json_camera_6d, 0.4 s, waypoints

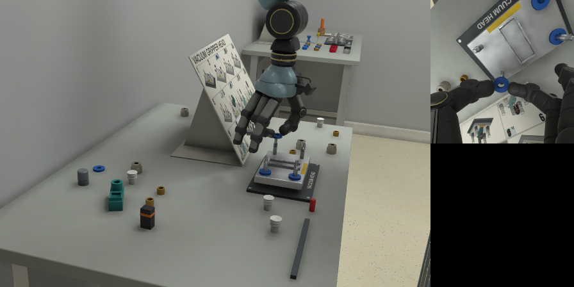R 151 -22 1209, -4 93 36, -82 17 -54, 19, tips 0 -24 158, 30 95 176, 0 18 160, -30 95 177. Base. Camera 488, 5 -93 -35
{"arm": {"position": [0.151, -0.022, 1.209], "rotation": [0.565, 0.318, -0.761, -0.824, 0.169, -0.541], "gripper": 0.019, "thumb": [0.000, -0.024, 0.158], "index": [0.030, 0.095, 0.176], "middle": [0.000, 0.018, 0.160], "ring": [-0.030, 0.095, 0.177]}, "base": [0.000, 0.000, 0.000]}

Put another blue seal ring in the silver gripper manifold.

{"arm": {"position": [0.150, -0.013, 1.212], "rotation": [0.565, 0.319, -0.761, -0.824, 0.160, -0.544], "gripper": 0.004, "thumb": [0.000, -0.014, 0.153], "index": [0.030, 0.095, 0.176], "middle": [0.000, 0.005, 0.153], "ring": [-0.030, 0.095, 0.176]}, "base": [0.000, 0.000, 0.000]}
